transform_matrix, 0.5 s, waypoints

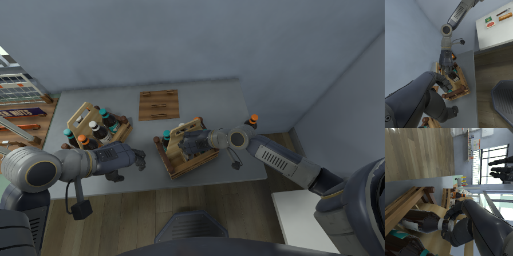R 417 -26 200, 64 23 -73, -35 94 0, 19, tips 16 29 124, 25 65 126, 7 61 125, -10 43 56, -22 42 51. L 273 152 333, -1 0 -100, -53 85 0, 42, tips 15 -18 124, 24 -75 125, 6 -75 125, -10 -41 66, -21 -40 60. Base. Head -6 60. Camera 99 -7 855, 49 -5 -87, -10 -99 0
right matrix: -0.689 -0.347 0.636 0.417 -0.256 0.938 0.234 -0.026 -0.678 -0.001 -0.735 0.200; gripper: 0.019; thumb: 0.016 0.029 0.124; index: 0.025 0.065 0.126; middle: 0.007 0.061 0.125; ring: -0.010 0.043 0.056; little: -0.022 0.042 0.051
left matrix: -0.848 -0.530 -0.005 0.273 -0.530 0.848 0.001 0.152 0.004 0.004 -1.000 0.333; gripper: 0.042; thumb: 0.015 -0.018 0.124; index: 0.024 -0.075 0.125; middle: 0.006 -0.075 0.125; ring: -0.010 -0.041 0.066; little: -0.021 -0.040 0.060
base: 0.000 0.000 0.000
head: -0.100 1.050

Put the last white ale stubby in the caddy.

right matrix: -0.689 -0.347 0.637 0.417 -0.256 0.938 0.234 -0.027 -0.678 -0.002 -0.735 0.187; gripper: 0.004; thumb: 0.019 0.055 0.115; index: 0.022 0.049 0.121; middle: 0.006 0.051 0.121; ring: -0.011 0.043 0.056; little: -0.021 0.042 0.051
left matrix: -0.848 -0.530 -0.005 0.272 -0.530 0.848 0.001 0.152 0.003 0.004 -1.000 0.333; thumb: 0.016 -0.018 0.124; index: 0.024 -0.076 0.126; ring: -0.010 -0.041 0.065
head: -0.102 1.049
